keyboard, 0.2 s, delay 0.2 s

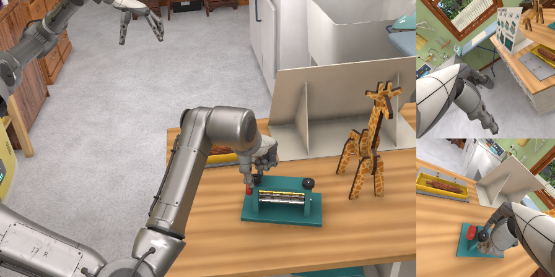R 56 646 800, 0 100 0, 54 0 84, 19, tips 14 26 134, 17 76 136, 7 47 80, -11 44 71. L -256 492 1343, 0 100 0, -98 0 -17, 104, tips 9 10 133, 25 -112 135, 6 -113 135, -11 -113 131. Camera 758, -5 55 83, 100 8 0

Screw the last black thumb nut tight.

R> r1 s1 q2
